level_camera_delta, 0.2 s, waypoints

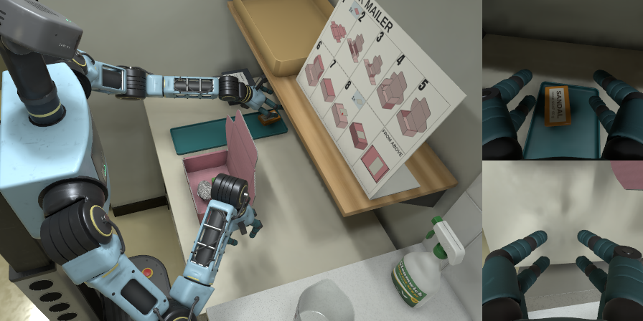R 53 968 536, 16 98 7, 91 -18 37, 34, tips 18 -25 131, 19 25 131, -19 25 131, -19 -25 131. L 169 1008 1085, 73 59 36, 44 0 -90, 70, tips 19 43 131, 19 -43 131, -19 -44 131, -19 43 131. Base. Camera 1906, 4 78 63, 100 -6 0

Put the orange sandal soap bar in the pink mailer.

R500500500500500500501t500500500i500501500m500501500r500500500 L502516503500498500495t500495500i500504500m500505500r500496500 B500500500
